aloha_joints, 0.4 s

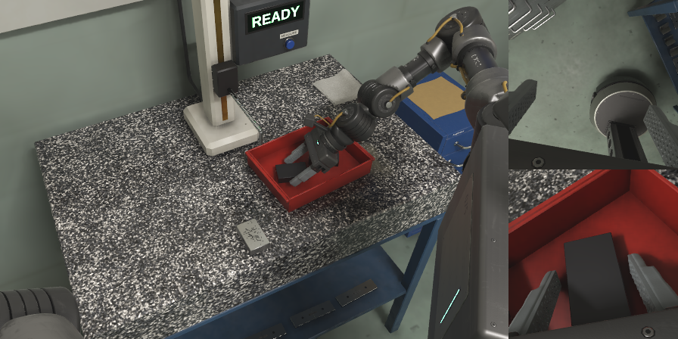R joints 81 82 -119 122 -9 -19 -99, 474 -395 23, 64 32 -70, 44 -90 0, 70. L joints 132 34 -135 85 -75 35 131, 565 386 267, 0 0 -100, 0 -100 0, 110. Torso joints 765. Camera 273 468 940, 23 -65 -72, -95 -32 -1
[2.301, 0.600, -2.361, 1.476, -1.309, 0.610, 2.290, 1.00, 1.417, 1.429, -2.069, 2.126, -0.154, -0.337, -1.726, 0.63, 0.765]

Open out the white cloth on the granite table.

[2.303, 0.602, -2.360, 1.479, -1.310, 0.609, 2.292, 1.00, 1.459, 1.464, -2.037, 2.163, -0.233, -0.334, -1.693, 0.63, 0.765]
